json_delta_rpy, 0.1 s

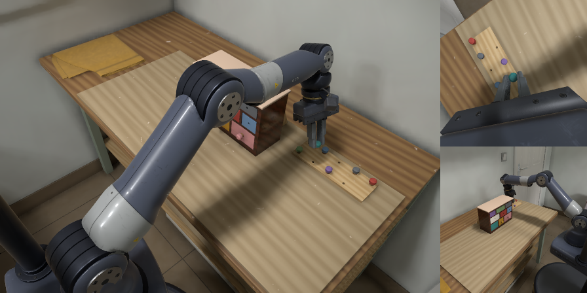R 672 50 112, -2 -35 -94, -100 6 0, 17. Base. Camera 116 -354 747, 37 59 -72, 85 -52 1

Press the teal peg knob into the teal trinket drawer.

{"arm": {"position": {"x": -14.0, "y": -0.1, "z": 23.9}, "rotation": {"roll": -2.7, "pitch": 2.2, "yaw": 6.5}, "grip": 0.00}}
